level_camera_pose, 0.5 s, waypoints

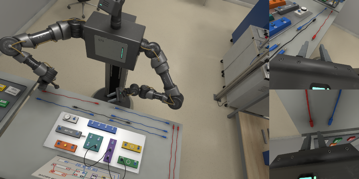R -532 1104 666, -50 87 3, -7 0 -100, 22. L -23 1095 611, -85 50 -15, -17 0 98, 39. Base. Camera 1986, 13 83 54, 99 -16 0
R367776416450587503493500400022 L494774403415550485483500598039 B500500500

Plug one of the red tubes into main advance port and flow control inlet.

R370787417451586509482500402022
